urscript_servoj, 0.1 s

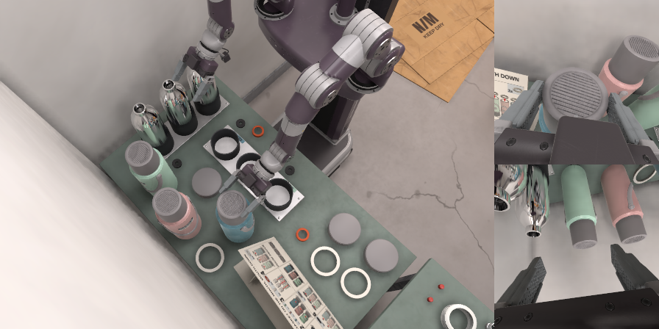R joints 2 10 36 131 0 -44 0, 443 -202 452, 74 -2 -67, 3 100 0, 94. L joints -4 29 73 64 0 -48 0, 583 149 343, 88 -6 -47, -7 -100 0, 93. Torso joints 830. Base. Camera 755 446 1574, -22 -27 -94, -71 70 -4
servoj([0.0378, 0.1660, 0.6266, 2.2812, -0.0079, -0.7674, -0.0004]) # right
rq_move(0) # right
servoj([-0.0781, 0.4979, 1.2678, 1.1235, 0.0086, -0.8323, 0.0000]) # left
rq_move(3) # left
set_torso([0.830])
set_base([0.000, 0.000, 0.0000])

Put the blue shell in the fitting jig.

servoj([-0.0806, 0.4836, 1.2681, 1.1342, 0.0125, -0.8269, -0.0033]) # left
rq_move(30) # left
